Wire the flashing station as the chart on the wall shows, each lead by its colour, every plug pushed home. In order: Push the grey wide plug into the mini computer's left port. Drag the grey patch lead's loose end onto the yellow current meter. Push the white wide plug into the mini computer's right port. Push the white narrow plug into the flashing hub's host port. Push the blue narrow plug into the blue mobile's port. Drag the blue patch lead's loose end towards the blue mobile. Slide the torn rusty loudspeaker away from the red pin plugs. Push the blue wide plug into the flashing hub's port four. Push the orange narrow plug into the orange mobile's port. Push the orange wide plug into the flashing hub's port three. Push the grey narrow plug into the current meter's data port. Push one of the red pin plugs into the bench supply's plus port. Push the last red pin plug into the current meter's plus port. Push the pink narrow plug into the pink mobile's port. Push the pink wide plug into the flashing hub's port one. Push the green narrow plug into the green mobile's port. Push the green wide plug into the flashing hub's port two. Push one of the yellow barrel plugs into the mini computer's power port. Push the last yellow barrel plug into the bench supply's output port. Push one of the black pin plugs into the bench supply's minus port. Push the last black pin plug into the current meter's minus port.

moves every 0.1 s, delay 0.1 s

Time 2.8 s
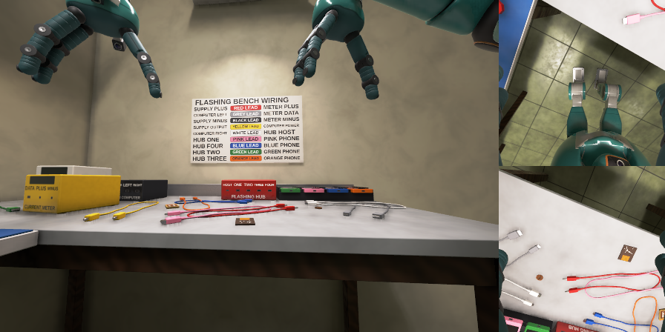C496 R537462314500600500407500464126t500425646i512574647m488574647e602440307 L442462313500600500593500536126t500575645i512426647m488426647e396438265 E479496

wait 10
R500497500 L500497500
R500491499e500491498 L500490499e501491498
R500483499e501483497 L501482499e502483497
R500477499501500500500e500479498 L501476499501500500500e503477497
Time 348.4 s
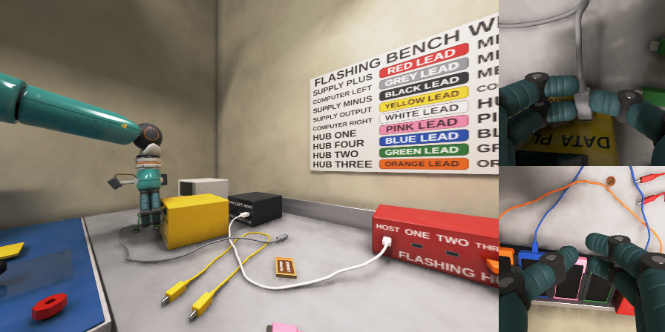C500 R606487254504599510412498547005t500489645i512511646m488512646e627448179 L437539358508600495448509585006t500513629i512490630m488490630e388469303 E522500

R462495530507490498500
R462496531506489498500
R462498532506489498500e506506551 L504500501
R462498533507490498500e501504551 L503500501
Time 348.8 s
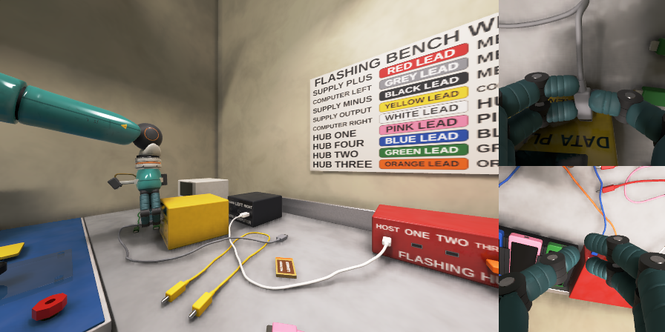C500 R589486268505598520405498532004t500489646i512510647m488510647e631452201 L437539358507600495448509585006t500513629i512490630m488490630e388469303 E522500

R463497532507490498500e496503551
R462497531507490498500
R462496531507490498500
R462500531507490498500
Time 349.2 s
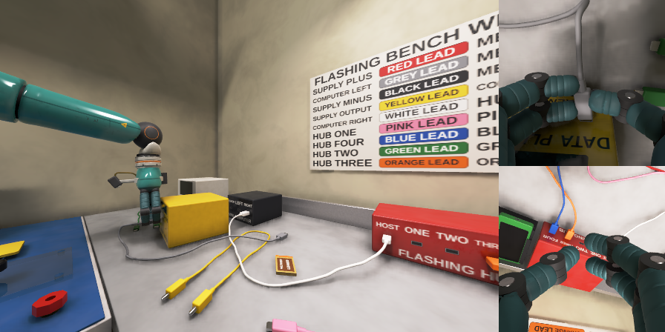C500 R573480282505595530402499519004t500489646i512510647m488510647e628449220 L436535360508600495448509585006t500513629i512490630m488490630e386465304 E522500

R463503530508491499500
R463505531509491501500
R463506531509492501500
R463507531509492501500
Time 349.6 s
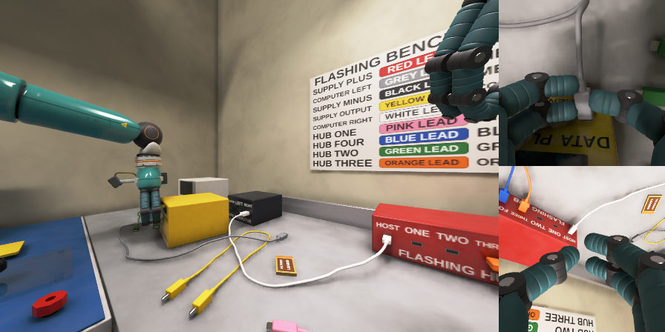C500 R556482296501591541400499505004t500489646i512510647m488510647e621451240 L436535360507600495448509585006t500513629i512490630m488490630e386465304 E522500

R463506530509492502500e481505529
R462506531509492502500e479504528
R461506532509492501500 L502500500
R462506533509491501500
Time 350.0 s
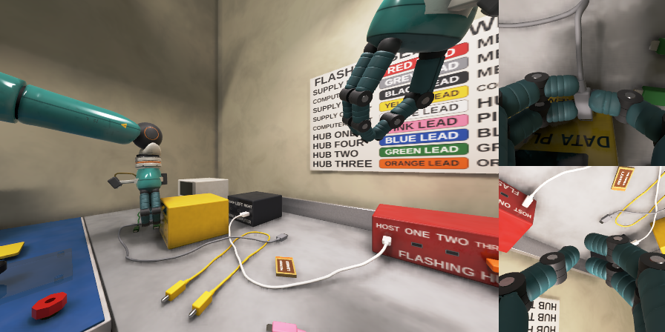C500 R540487308494585552400497493004t500489646i512510647m488510647e614456252 L437539358508600495448509585006t500513629i512490630m488490631e388469303 E522500

R463505533509491501500
R464505531509492501500
R462506530509492502500 L501500500
R461508531509492502500
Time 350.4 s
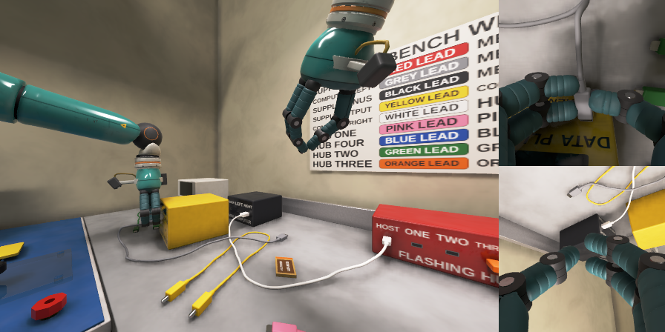C500 R523490322486578561402498480004t500489646i512510647m488510647e603461263 L437539358508600495448509585006t500513629i512490630m488490631e388469302 E522500

R462509531509492501500
R464510530509492501500
R466510529508493501500
R469511526506495502500
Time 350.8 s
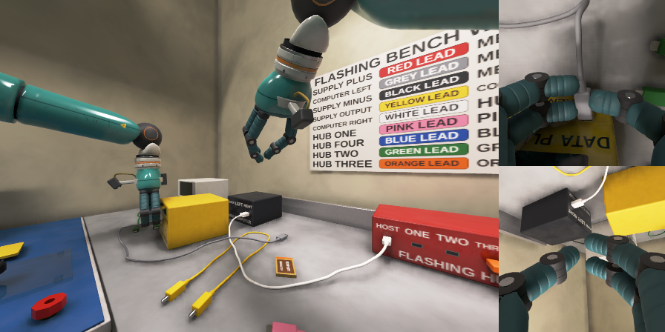C500 R506494336477569568405500468004t500489646i512510647m488510647e591466272 L437539358508600495448509585006t500513629i512490630m488490631e388469302 E522500

R472513523505497502500e478510510
R473515522504497502500e477509509
R473515522504497501500
R474517523504498501500 L501501500
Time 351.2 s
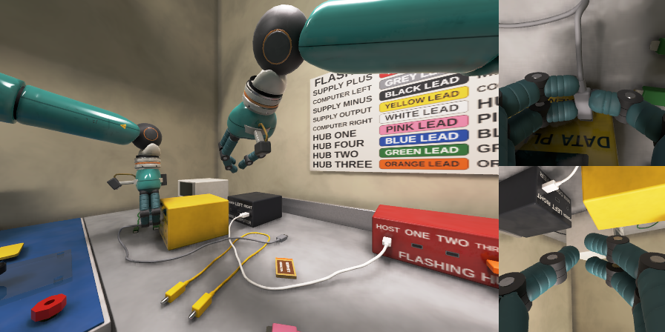C500 R492501347471564572407500463004t500489646i512510647m488510647e577472278 L437539358508600495448509585006t500513629i512490630m488490631e388469302 E522500

R474517525503498502500
R474515525503498502500 L500500499
R476514523503498501500
R478513519503498501500
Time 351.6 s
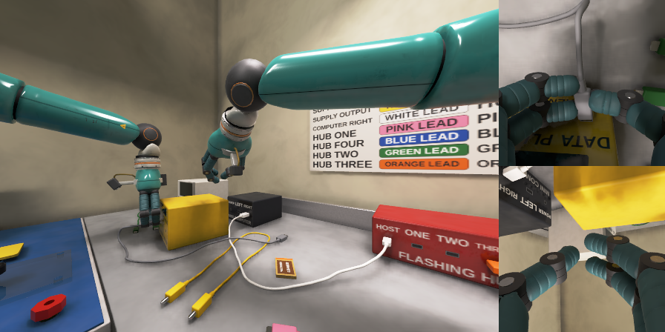C500 R481507356468560573408500460004t500489646i512510647m488510647e568476280 L437539358508600495448509585006t500513629i512490630m488490631e388469302 E522500

R481513515503498501500
R487512510
R492511507 L501500499
R495510505
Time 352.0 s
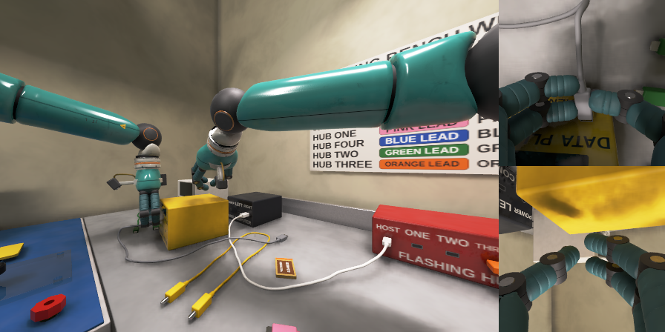C500 R474512362466558574409500458004t500489646i512510647m488510647e558480281 L437539357508600495448509585006t500513629i512490630m488490631e388469302 E522500

R496510503
R497507502
R498504501 L500500499
hold
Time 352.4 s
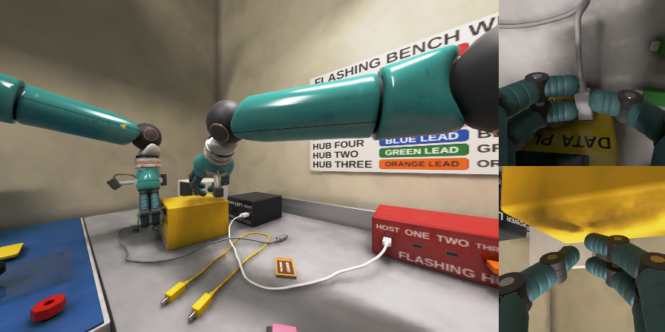C500 R472516364466558574409500458004t500489646i512510647m488510647e555483281 L437539357508600495448509585006t500514629i512490630m488490630e388469302 E522500

R500501500
hold
hold
R500502499
R499504499
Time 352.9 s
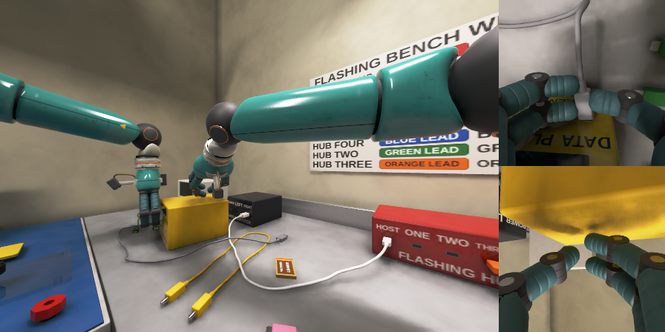C500 R472516364466558574409500458004t500489646i512510647m488510647e555483281 L437539357508600495448509585006t500514629i512490630m488490630e387469302 E522500

R499506499
R500505500
R501504500
hold
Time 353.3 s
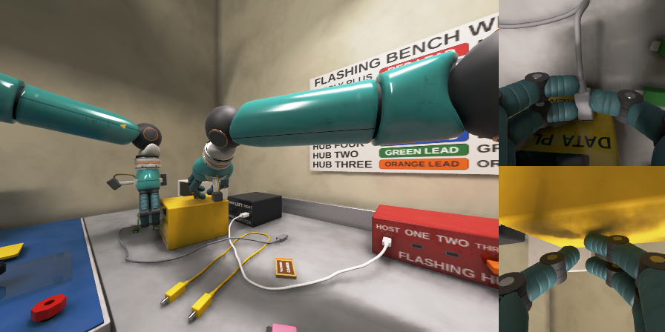C500 R471518364466557575409500458004t500489646i512510647m488510647e555484281 L437539357508600495448509585006t500514629i512490630m488490630e387469302 E522500

hold
R501505500 L500500500500501500500
L499500500500502500500
R501506500 L500500500500503500500
R501507500 L500500501500503500500
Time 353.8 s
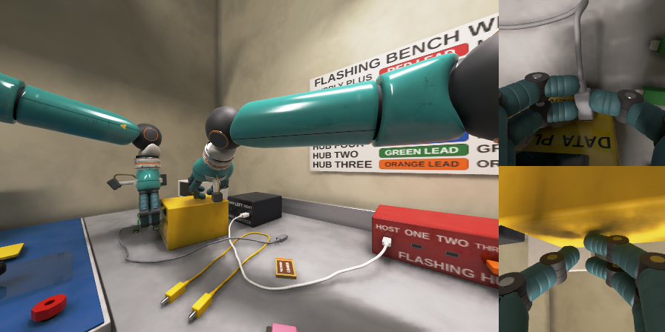C500 R471518364466557575409500458004t500489646i512510646m488510647e555484281 L437539358508600495450509586006t500514629i512490630m488490630e388469302 E522500

L501500502
L503500502
L504500503t500493497
L505500504t500492496
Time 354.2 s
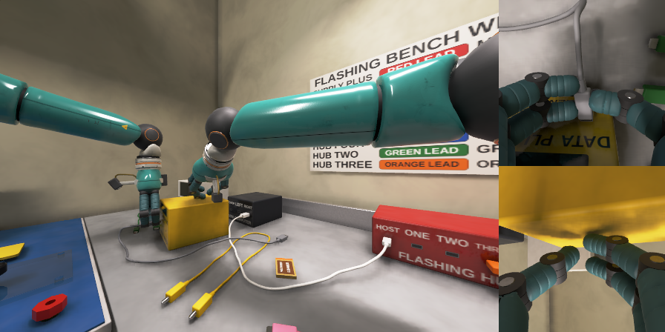C500 R471518364466557575409500458003t500489646i512509646m488510647e555485281 L437539358507600494452509587006t500514629i512490630m488490631e388469303 E522500

L506501504
L506501504
Ri500502502
hold
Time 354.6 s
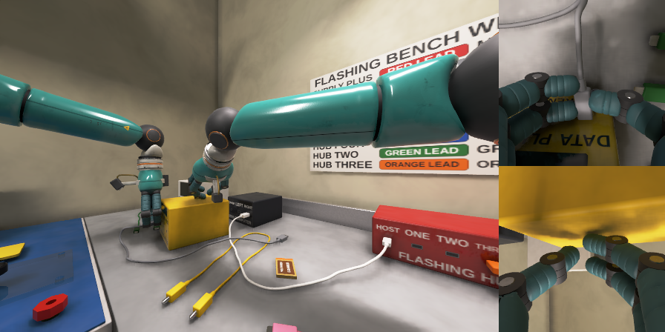C500 R471518364466557575409500458003t500489646i512509646m488510647e555485281 L438540359507600494452509587006t500513629i512490630m488490630e389470304 E522500

hold
Ri500503502 L506499504
L507499505
Ri500504501
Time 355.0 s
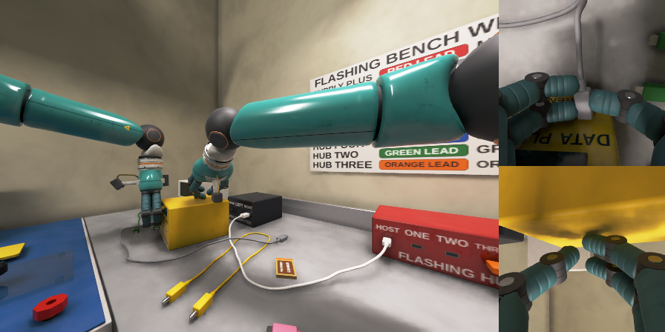C500 R471518364466557575409500458003t500489646i512509646m488510647e555485281 L438540359507600494452509587006t500513629i512490630m488490630e389470304 E522500

hold
hold
Ri500504502 L505499503
Ri500504502 L503499502
Ri500504502 L502500501
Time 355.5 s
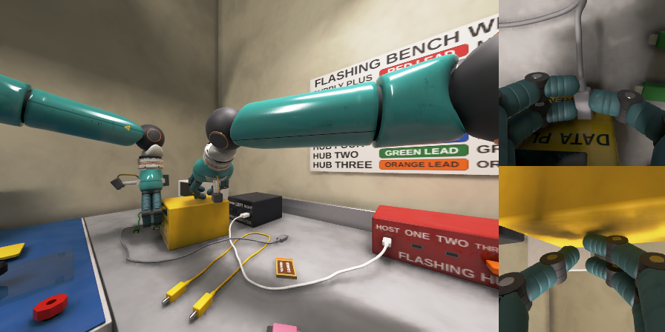C500 R472518364466557575409500458003t500489646i512509646m488510647e555485281 L438539359507600494452509587006t500513629i512490630m488490631e389470304 E522500

Ri500504502 L500500499
Ri500504502 L500500499
L499501498
hold
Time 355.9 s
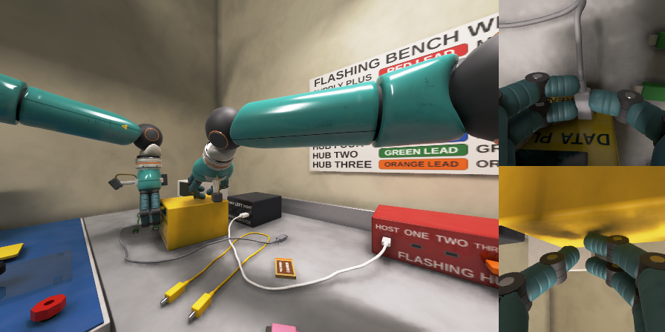C500 R471518364466557575409500458004t500489646i512510646m488510647e555485281 L437539358508600495452508587006t500513629i512490630m488490631e388469303 E522500

hold
R501503500
R501498500 Lt500495497i500503498m500503497
R501490500 Lt500501499i500497499m500497499
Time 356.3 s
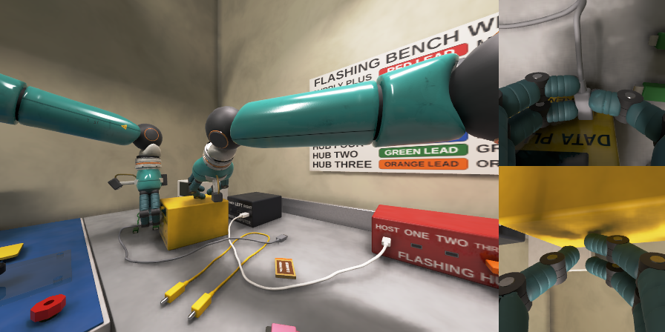C500 R472518364466557575409500458004t500489646i512511647m488510647e555484281 L437539358508600495452509587006t500513629i512490630m488490631e388469303 E522500

R503481497i500502501 Lt500505501i500493500m500493500
R513479488499501500500i500498499 L500497498t500505501i500492501m500492501
R524480481497502499500e529485499 L500493499t500504501m500494501
R532480476497502499500i500497499e535483497 L500488500m500497500
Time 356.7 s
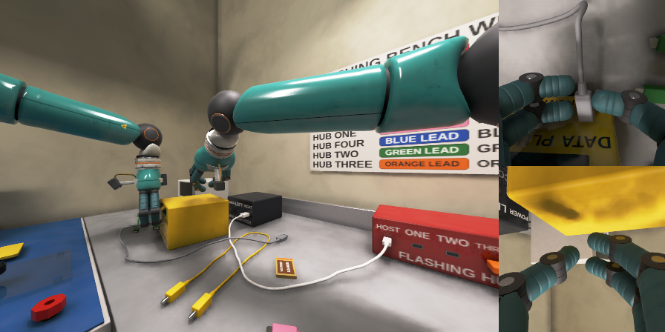C500 R474511361467558574409500459005t500489646i512513648m488510647e559481281 L437539357508600494452509587015t500517629i512485630m488485630e388469302 E522500

R533480474496503499500i500498499 L498485500i500499500
R534480473496503499500 L498481500
R535482473496502498500 L498481499t500499500
R537483473496503498500 L498477499t500499500
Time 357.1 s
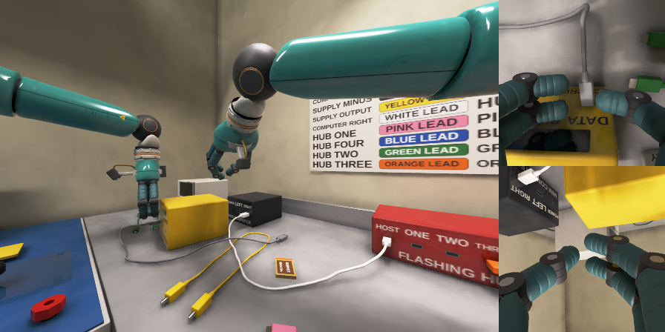C500 R488502350470562573407500462004t500489646i512510647m488510647e574474279 L437533358508600495452509587020t500519630i512482631m488482630e387467301 E522500

R539483473496503498500 L498474499
R538486472495504499500 L498473500
R536488472493505499500 L498474500
R536490471492507499500 L499476499
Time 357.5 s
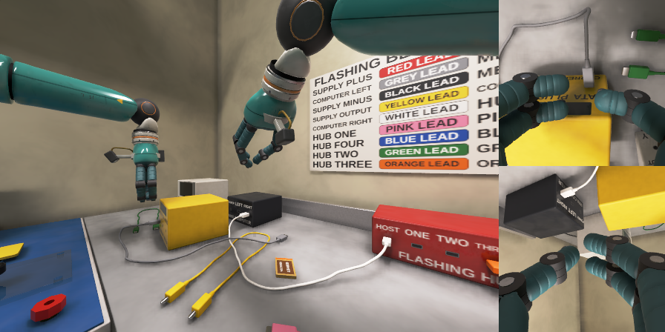C500 R507495336476568570405499468004t500489646i512510647m488510647e592468271 L436520357508600495452508587019t500519630i512482631m488482630e387463300 E522500

R536491470492508499500e525484483 L501480498
R536492469491508499500 L503485499500499501500
R535493470491508499500 L506491499
R535492470491508499500 L508494499500499501500
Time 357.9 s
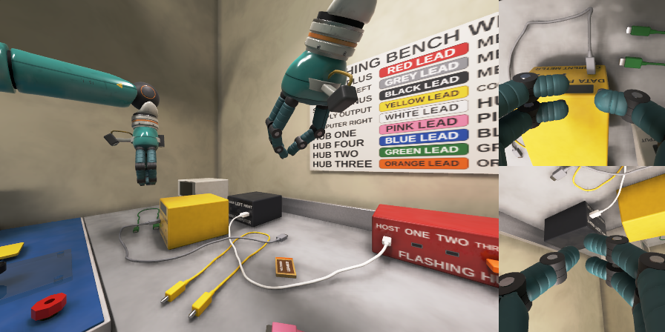C500 R521491325483575564403498477004t500489646i512510647m488510647e600463266 L436512357507600495451508587019t500519630i512482631m488482630e387462300 E522500

R536492470490508499500 L508496499501499501500
R536493469490508499500 L508495500501498501500
R536494469491508499500 L507495500
R537494470491508499500 L507495499500499501500
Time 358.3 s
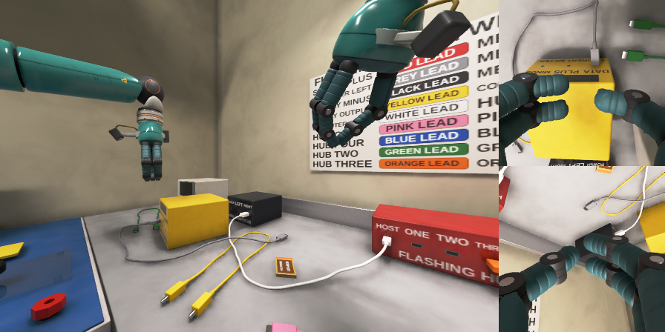C500 R538488309492584554400497491004t500489646i512510647m488510647e613458253 L440509356506600496449507586019t500519630i512482631m488482630e389462302 E522500

R538494470491508499500 L508495498501499501500e504495502
R538494470491508499500e520490468 L508496498501498501500e503496502
R537494469491508499500 L508496498501498501500
R536493469491508499500 L508496498500499501500
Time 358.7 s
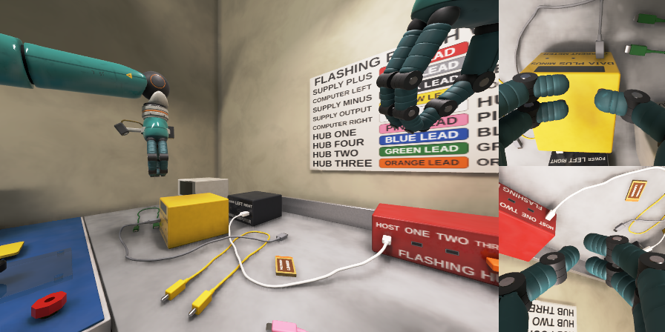C500 R553485298498589545400497502004t500489646i512510647m488510647e620455243 L443507356505600497447505585019t500519630i512482631m488482630e390460303 E522500

R535496470491508499500 L507497498500499501500
R536497470491508500500 L507496499501498501500
R537499470492509501500 L508496499501498501500
R538503470492509502500 L509495499501499501500
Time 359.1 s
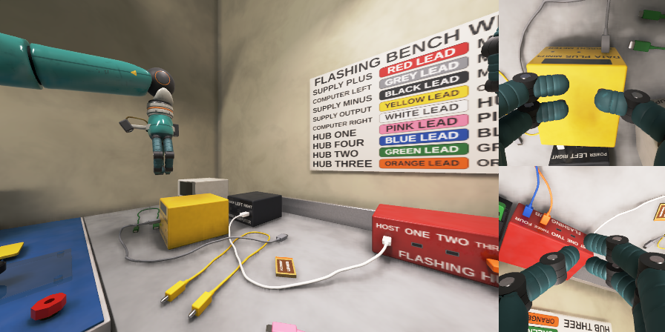C500 R569483284504594533401499514004t500489646i512510647m488510647e627453227 L446506355503600498445503584019t500519630i512482631m488482630e392461304 E522500

R539506471493509502500 L509496500500499501500
R539505471493509502500 L508496499500498501500
R537504472493509502500 L508496499501499501500
R538504473493509502500 L508496499501499501500
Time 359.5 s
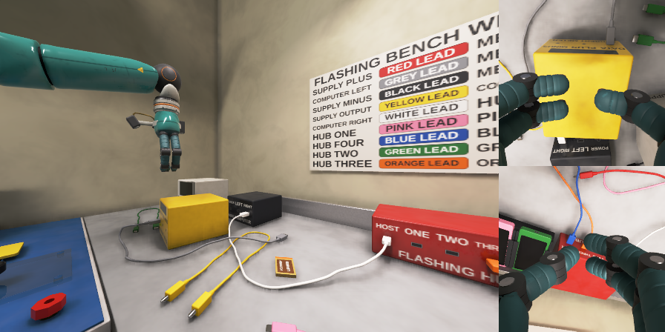C500 R588485269504598521404498529004t500489646i512510647m488510647e631452200 L450504355502600499443502582019t500519630i512482631m488482630e395461307 E522500

R539504474493509502500 L507496499501499501500
R540503472492509502500 L506497499500499501500
R539502469492509502500 L505498499500499501500
R537503470493509502500
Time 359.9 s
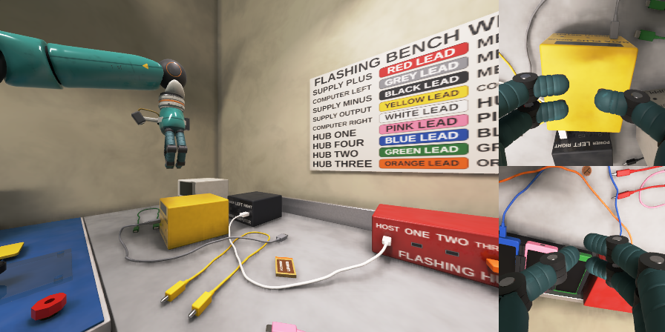C500 R605487256503599510409498542004t500489646i512510647m488510647e627448180 L453502354500600500442500582019t500519630i512482631m488482630e397461309 E522500

R534504473494508502500e489494473
R528504478495507502500
R521503484496505501500
R511502491
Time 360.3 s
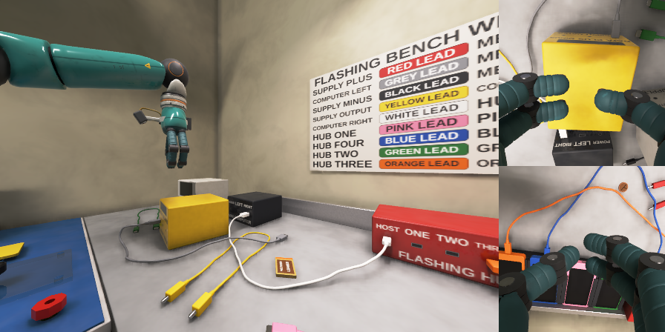C500 R618488246500600502414499552004t500489646i512510647m488510647e623447172 L453502354500600500442500581019t500519630i512482631m488482630e397461309 E522500

hold
R500500500
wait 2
Lt500507506i500494506m500494506
Lt500522515i500477516m500477516
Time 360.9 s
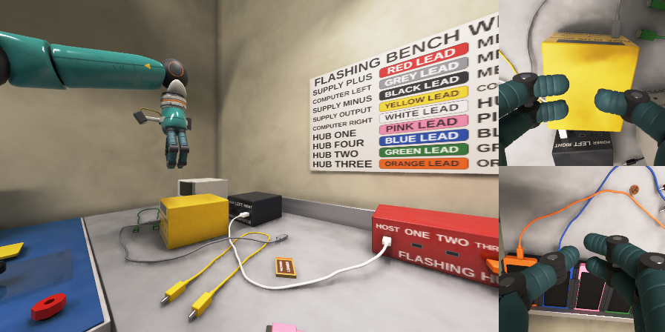C500 R621489243500600500415500553004t500489646i512510647m488510647e622446170 L453502354500600500442500581019t500519630i512482631m488482631e397461308 E522500

Lt500543517i500456517m500457517
Lt500547510i500451509m500452509
hold
Lt500519498i500482498m500482498
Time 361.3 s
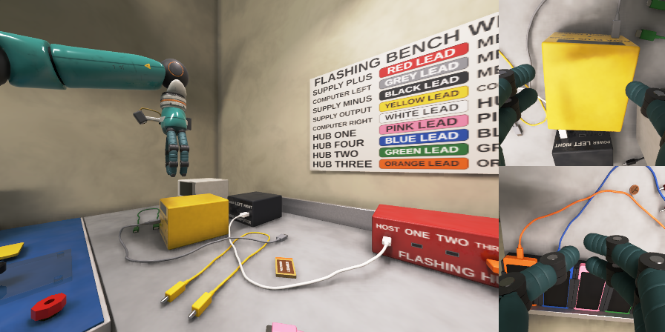C500 R621489243500600500415500553004t500489646i512510647m488510647e622446170 L453502354500600500442500581095t500556648i512444649m488444649e397461309 E522500

Lt500508498
hold
L502500500t500496500i500504500m500505500
L509501500t500488500i500513500m500512500
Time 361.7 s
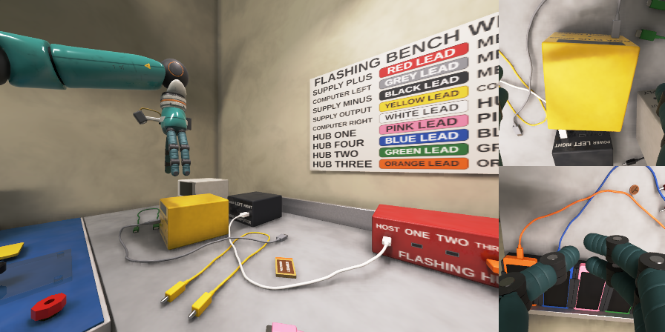C500 R621489243500600500415500553004t500489646i512510647m488510647e623446170 L453502354500600500442500581126t500575646i512425647m488426647e397461309 E522500

L518502500500499500500t500488500m500511500
L532503498500498500500t500490499i500510499m500510499
L544503496500498500500t500493499i500510499m500511499
L548502497500498500500t500495500i500511500m500511500
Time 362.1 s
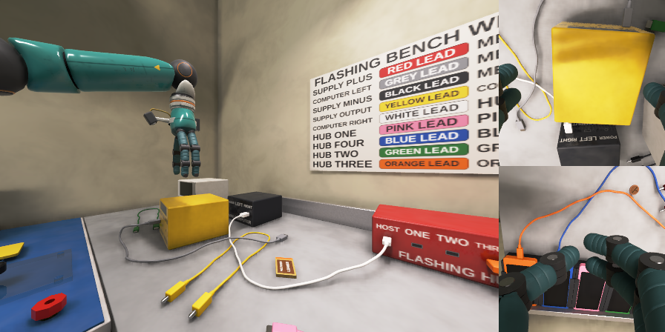C500 R621489243500600500415500553004t500489646i512510647m488510647e623446170 L462503354500600500441500580106t500562646i512439647m488439647e402462312 E522500

L547501499500498500500t500495500i500511500m500512500
L547503498500498500500t500494500i500512500m500513500
L548504496500497500500t500492500i500511500m500512500
L549505496t500492500i500512500m500512500
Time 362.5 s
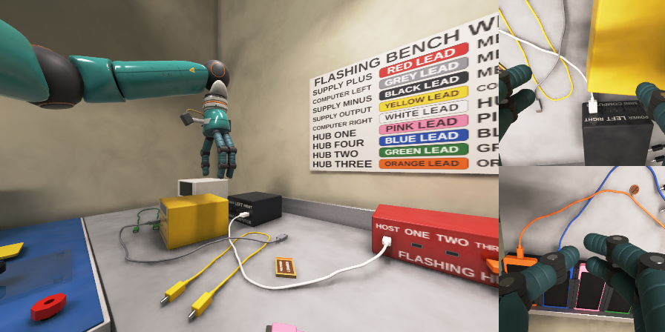C500 R621489243500600500415500553004t500489646i512510647m488510647e623446170 L482504353499600500438500579086t500556646i512452647m488453647e418464320 E522500

L547506497501498499500t500491500i500512500m500512500
L542513499t500491500i500512500m500512500
L535522501500499500500t500491500i500512500m500512500
L531530503t500491500i500512500m500512500
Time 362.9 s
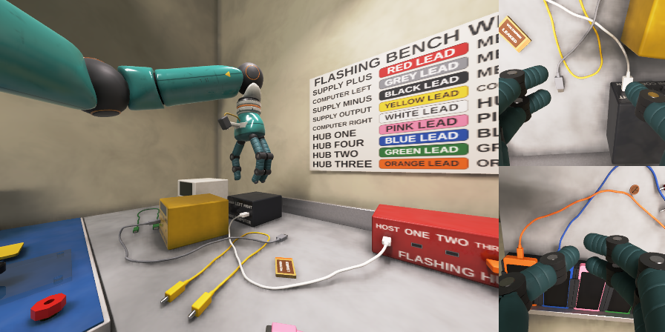C500 R621489243500600500415500553004t500489646i512510647m488510647e622446170 L503507352500600500436500577063t500546646i512465647m488467647e435466325 E522500

L527533503t500489500i500511500m500505500
L525535502t500488500i500506500m500505500
L523533501t500488500i500504500m500504500
L517529501t500488500
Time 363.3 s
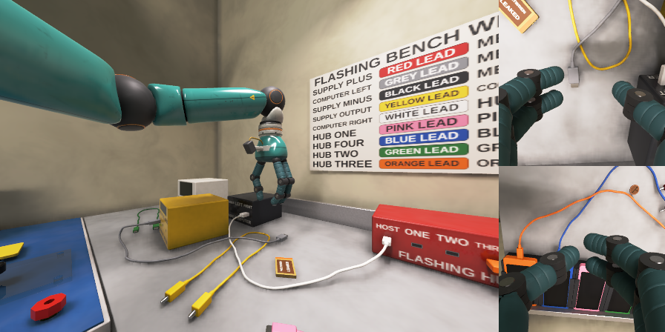C500 R621489243500600500415500553004t500489646i512510647m488510647e622446170 L516523353499600500435500576037t500532646i512478647m488477647e449475325 E522500

L511524501t500497499i500504499m500504499
L505521502t500497500i500501500m500501500
L502520501t500496499i500503499m500502499
L500515501t500491498i500505499m500505499
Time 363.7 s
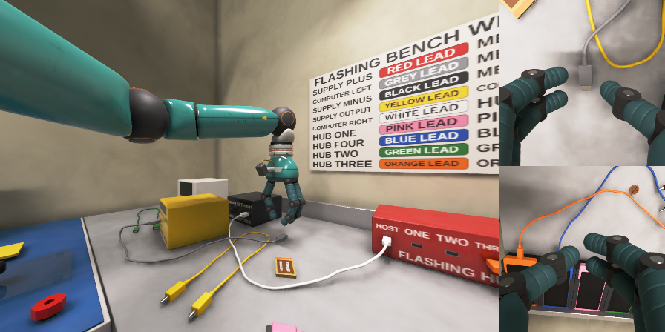C500 R621489243500600500415500553004t500489646i512510647m488510647e622446170 L521533353499600500435500576027t500525645i512480646m488480646e452479325 E522500

L499510501t500499500i500501500m500501500
Lt500501501i500498501m500498501
hold
L500500500
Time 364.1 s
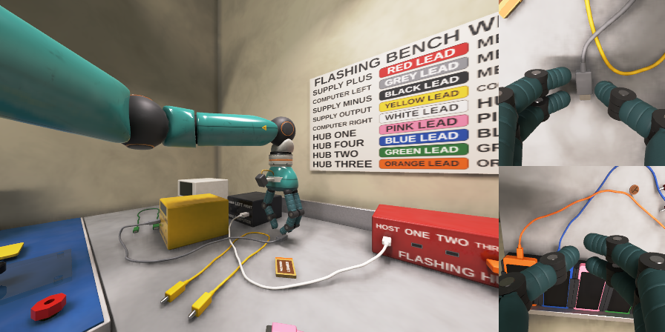C500 R621489243500600500415500553004t500489646i512510647m488510647e623446170 L521537354500600500435500576022t500521645i512482646m488482646e451481325 E522500

hold
L500501500i500499500
L500505501
L500510501
L500512501500501500500
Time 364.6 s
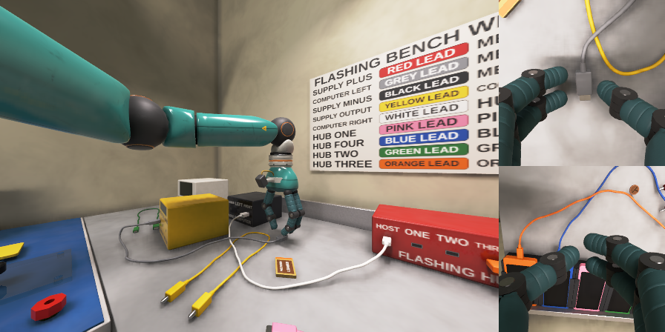C500 R621489243500600500415500553004t500489646i512510647m488510647e622446170 L521538354500600500435500576025t500522646i512480647m488480647e451482325 E522500

L500511500
L500508500
L501505500
L501503500
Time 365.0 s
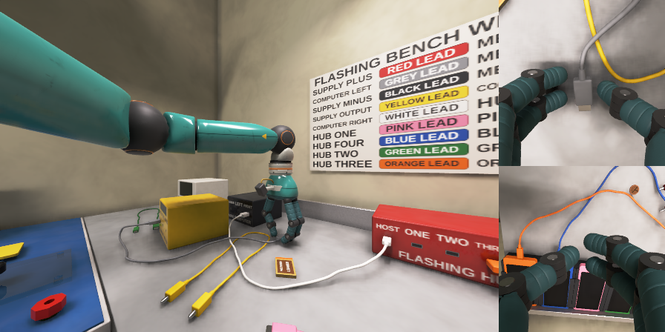C500 R621489243500600500415500553004t500489646i512510647m488510647e623446170 L521543354500600500436500577025t500522646i512480647m488480647e452484325 E522500

L500503500
hold
Lt500499500
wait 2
Lt500494500i500505500m500505500e498498501
L499502499
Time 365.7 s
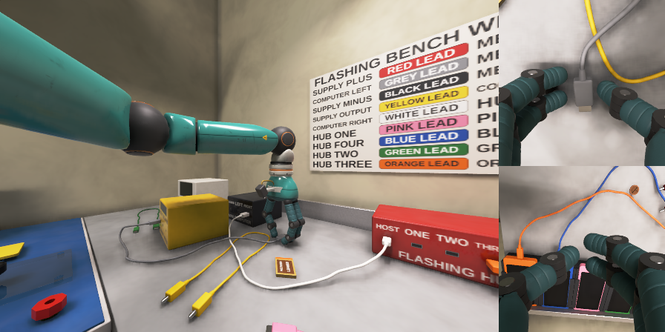C500 R621489243500600500415500553004t500489646i512510647m488510647e623446170 L521543354500600500436500577025t500522646i512480647m488480647e452484325 E522500

Li500505500m500505500
Lt500494500i500505500m500505500
Lt500494500i500505500m500505500
Li500505500m500505500
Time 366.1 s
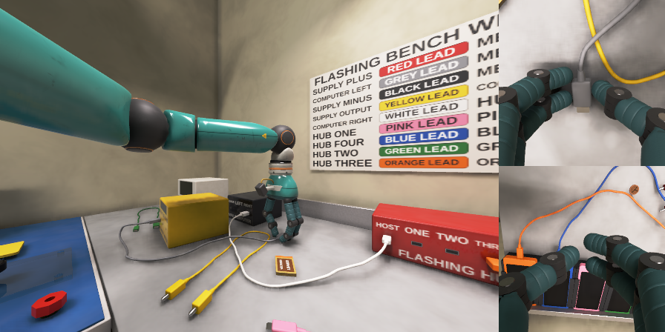C500 R621488244500600500415500553004t500489646i512510647m488510647e623446170 L521542354500600500436499577015t500517646i512485647m488485647e451482325 E522500

Lt500499499i500503499m500500499
Lt500494497i500503498m500505498
Lt500489495i500506497m500508496
Lt500485494i500509497m500511496
